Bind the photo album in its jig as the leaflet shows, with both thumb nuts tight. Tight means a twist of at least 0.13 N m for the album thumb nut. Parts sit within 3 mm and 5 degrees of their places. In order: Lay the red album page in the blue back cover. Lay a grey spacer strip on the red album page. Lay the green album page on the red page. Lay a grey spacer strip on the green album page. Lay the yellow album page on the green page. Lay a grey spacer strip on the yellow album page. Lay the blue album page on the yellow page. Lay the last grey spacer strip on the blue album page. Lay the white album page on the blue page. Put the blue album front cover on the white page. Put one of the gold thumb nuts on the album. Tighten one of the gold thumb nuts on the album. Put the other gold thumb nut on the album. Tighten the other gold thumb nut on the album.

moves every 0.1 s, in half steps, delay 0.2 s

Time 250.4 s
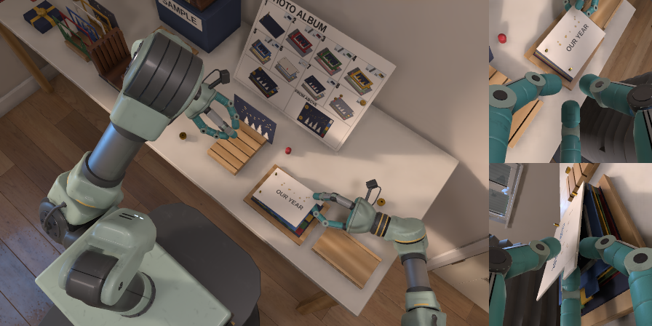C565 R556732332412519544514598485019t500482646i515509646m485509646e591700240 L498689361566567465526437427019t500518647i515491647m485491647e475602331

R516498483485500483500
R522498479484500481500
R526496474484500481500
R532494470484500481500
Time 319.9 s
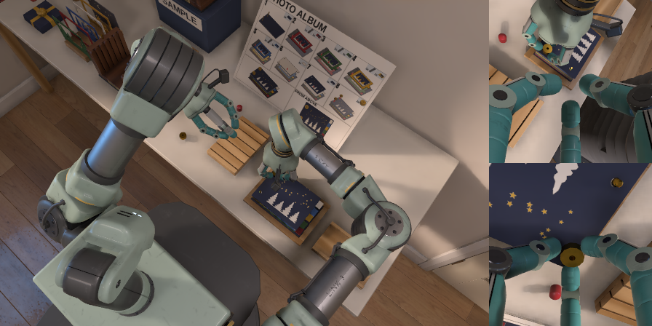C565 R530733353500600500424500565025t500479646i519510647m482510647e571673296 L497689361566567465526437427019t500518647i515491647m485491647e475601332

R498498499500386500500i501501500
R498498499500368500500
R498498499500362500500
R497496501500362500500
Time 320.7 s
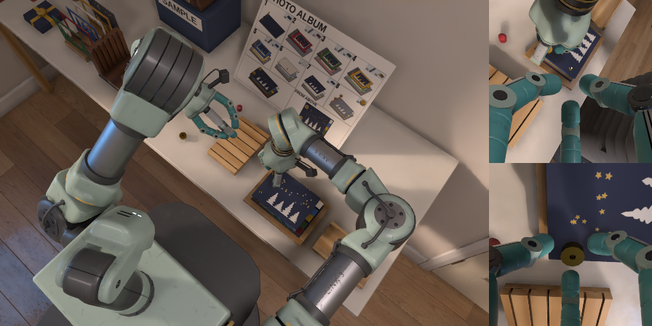C565 R530733353500600500417500444035t500475646i522513646m478513646e570664297 L497689361566567465526437427019t500518647i515491647m485491647e475601332

R496498498500360500500
R497496497500360500500
R497496497500360500500
R497498497501360498500
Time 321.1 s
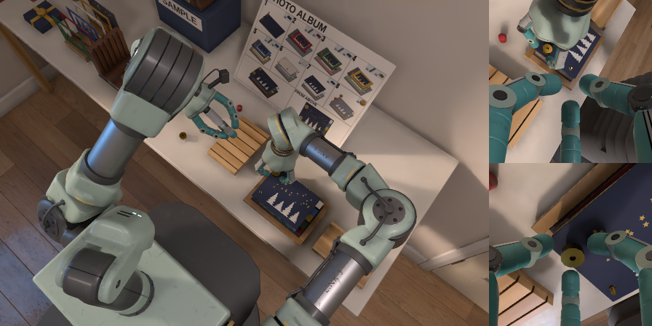C565 R529733354500600500482500402035t500475646i522513646m478513646e569659297 L497689361566567465526437427019t500518647i515491647m485491647e475601332

R497496497500360500500
R497498497500360500500
R498496495500360500500
R500498496500360500500
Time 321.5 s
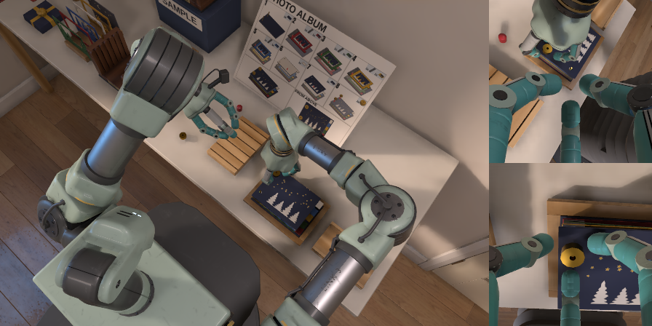C565 R529733353500600500556500417035t500475646i522513646m478513646e568655297 L497689361566567465526437427019t500518647i515491647m485491647e475601332

R500498496500360500500e496494500
R500498496500360500500
R500498496500360500500
R500496496500360500500
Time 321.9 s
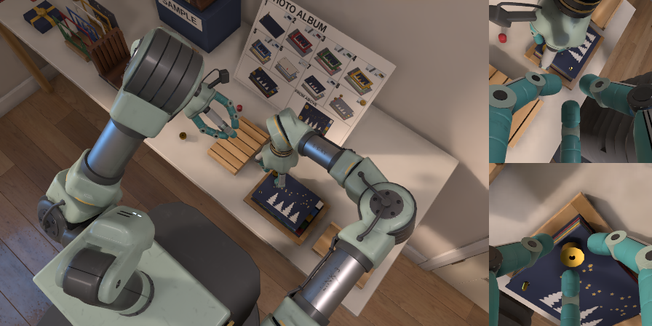C565 R529733353500600500598500481035t500475646i522513646m478513646e567653297 L497689361566567465526437427019t500518647i515491647m485491647e475602332

R499496497500360500500
R500498496500360500500
R501498498500360500500
R501498498500360500500
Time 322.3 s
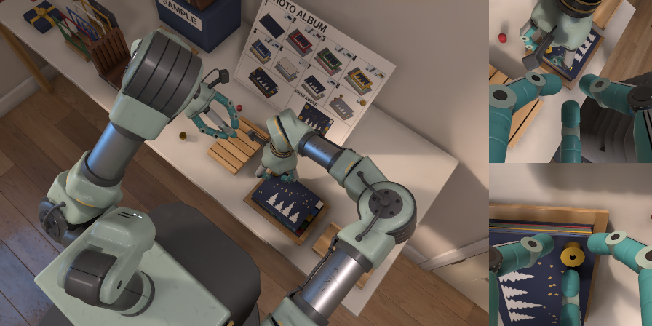C565 R529733352500600500583500556035t500475646i522513646m478513646e566651297 L497689361566567465526437427019t500518647i515491647m485491647e475602332

R501498498501384498500
R501496498500426500500
R499496497500464500500
hold
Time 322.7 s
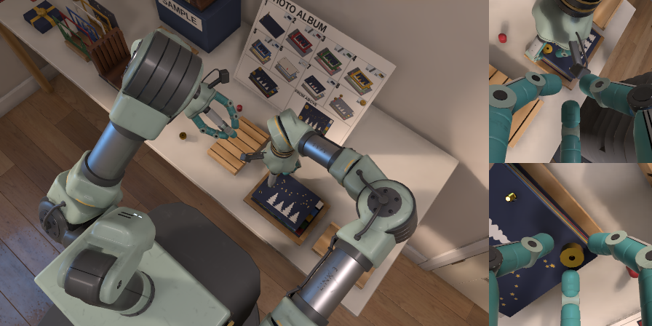C565 R529733352500600501529499596035t500475646i522513646m478513646e566649297 L497689361566567465526437427019t500518647i515491647m485491647e475602332

hold
hold
R499500497t500504500i497498500m503498500
Ri496498500m504498500
R499502497t500505500i496498500m504498500
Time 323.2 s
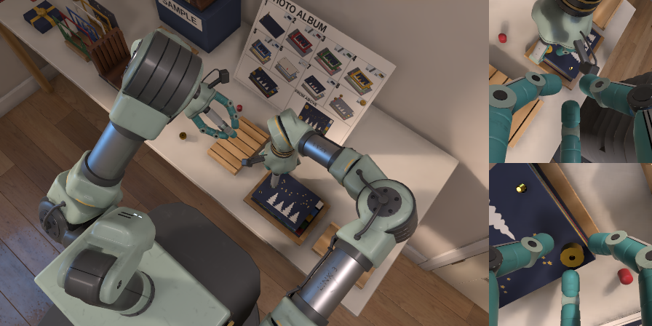C565 R529733352500600500524500597034t500475646i522513646m478513646e566649297 L497689361566567465526437427019t500518647i515491647m485491647e475602332

Rt500505500i496498500m504498500
Rt500504500i496498500m504497500
Rt500504500i496498500m504497500
Rt500504500i496497500m504497500
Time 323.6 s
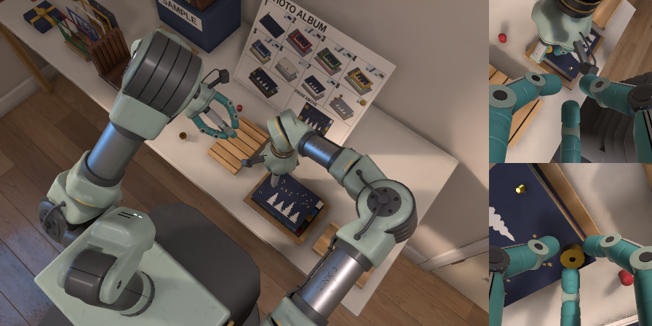C565 R529733352500600500524500597023t500482646i517510647m483510647e566650297 L497689361566567465526437427019t500518647i515491647m485491647e475602332

Rt500504500i496497500m505498500
Rt500505500i500500499m500500499
Rt500502499i496498498m505498498
Rt500505497i491495495m509495495
Rt500508495i486492493m514492493
